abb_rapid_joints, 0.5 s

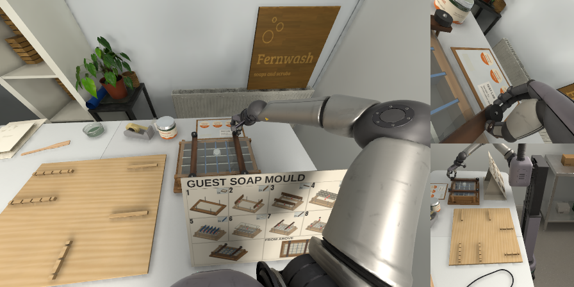R joints 132 34 30 93 104 27 -147, 595 -150 103, 0 0 -100, 97 26 0, 23, tips 13 20 104, 20 56 106, 6 55 105, -8 33 55. Torso joints 842. Base. Head -6 49. Camera 130 -9 562, 66 -6 -75, -10 -100 0
MoveAbsJ [131.8,33.9,30.5,93.4,104.3,26.7,-146.6], vmax, fine, tool0;
g_MoveTo 22.6;
Set_thumb [12.8,20.5,104.4];
Set_index [20.1,55.9,105.6];
Set_middle [5.5,55.4,105.2];
Set_ring [-8.2,33.4,55.3];
Set_torso [841.9];
Set_base [0.0,0.0,0.0];
Set_head [-5.6,48.7];

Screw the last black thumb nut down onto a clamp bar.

MoveAbsJ [135.7,26.1,23.3,95.3,99.5,25.0,-125.6], vmax, fine, tool0;
g_MoveTo 4.8;
Set_thumb [14.8,48.2,93.9];
Set_index [17.8,41.2,100.3];
Set_middle [4.9,42.8,99.7];
Set_ring [-8.2,33.8,51.3];
Set_base [0.0,0.2,0.0];
